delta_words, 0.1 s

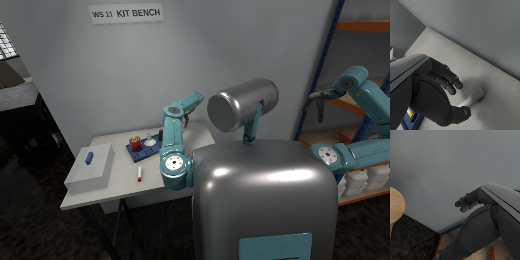R 528 392 722, 0 100 0, -6 0 100, 96, tips 15 -12 123, 21 106 124, 4 106 125. L -112 581 974, 0 100 0, 100 0 4, 32, tips 15 -23 124, 24 -70 126, 7 -70 125. Base. Camera 616, -2 53 85, 100 4 0

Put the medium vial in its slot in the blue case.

R down 1 tipaway 0 L right 1 down 2 open 1t500500500i500500500m500500500 B500500500
